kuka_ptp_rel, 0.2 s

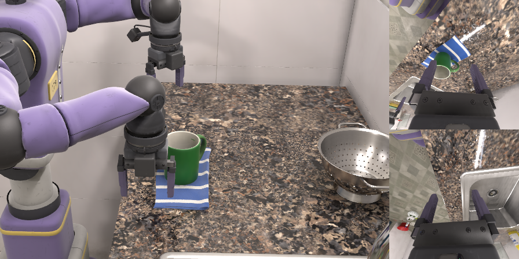R joints 103 76 -98 119 -87 90 -48, 300 -260 140, 0 0 -100, 100 1 0, 68. L joints 91 36 -75 115 93 -103 31, 314 75 177, 1 -1 -100, 74 67 0, 68. Torso joints 435. Camera 371 -963 671, 1 86 -50, 100 0 2

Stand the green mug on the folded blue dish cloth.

R: PTP_REL {A1 -0.02, A2 0.01, A3 -0.01, A4 -0.08, A5 0.00, A6 -0.02, A7 -0.09}
L: PTP_REL {A1 -0.70, A2 5.69, A3 1.00, A4 2.35, A5 0.39, A6 -0.28, A7 -3.35}
